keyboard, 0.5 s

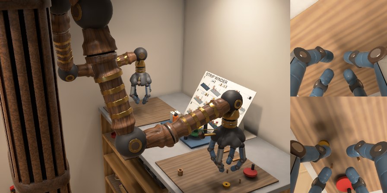R 323 734 1115, 0 100 1, 61 -1 79, 46, tips 0 -33 179, 33 0 179, 0 33 179, -33 0 179. L -31 718 1786, 0 100 0, -75 0 -66, 33, tips 0 26 178, 27 0 179, 0 -26 178, -27 0 179. Base. Camera 826, 0 36 93, 100 1 0

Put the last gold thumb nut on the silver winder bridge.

R> d1 f24 s34 q13
